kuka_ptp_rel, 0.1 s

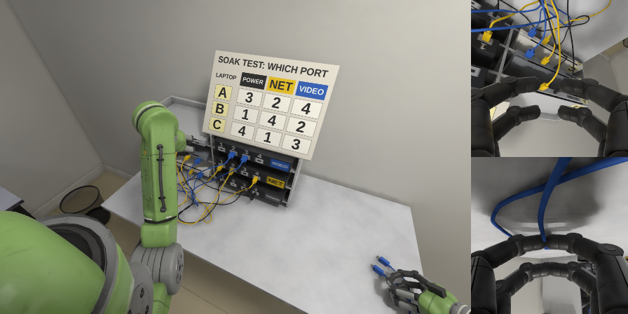R joints 40 -10 41 69 90 -118 -131, 512 -306 835, 50 58 -65, -76 65 0, 0, tips 18 -10 130, 18 3 130, -18 5 131, -18 -5 131. L joints 27 -16 84 75 44 -134 -35, 506 440 1100, 50 35 -79, -58 82 0, 19, tips 18 17 130, 18 -18 130, -18 -18 130, -18 18 130. Torso joints 681. Base. Head 25 41. Camera 109 35 1536, 68 32 -66, 42 -91 0

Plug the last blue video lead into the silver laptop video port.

R: PTP_REL {A1 -0.04, A2 0.03, A3 -0.05, A4 -0.03, A5 -0.06, A6 0.08, A7 -0.06}
